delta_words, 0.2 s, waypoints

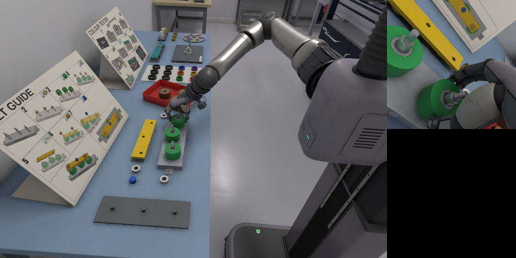R -41 547 709, 0 100 0, -98 0 18, 45, tips 11 11 104, 20 68 105, 5 68 105, -8 36 47. Base. Camera 1396, 2 64 77, 100 -3 0

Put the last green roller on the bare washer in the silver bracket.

R up 3 open 5t500497500i500503500m500503500r500500500 B500500500
